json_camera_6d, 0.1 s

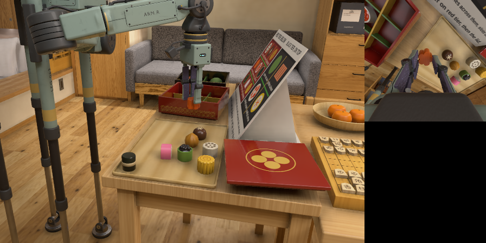R 32 -75 932, -2 93 37, 45 34 -83, 32. Base. Camera 1133, 2 -93 -37
{"arm": {"position": [0.032, -0.075, 0.932], "rotation": [0.891, -0.150, 0.429, 0.454, 0.336, -0.825], "gripper": 0.032}, "base": [0.000, 0.000, 0.000]}

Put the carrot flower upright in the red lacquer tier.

{"arm": {"position": [0.038, -0.095, 0.973], "rotation": [0.816, -0.196, 0.543, 0.577, 0.312, -0.755], "gripper": 0.032}, "base": [0.000, 0.000, 0.000]}
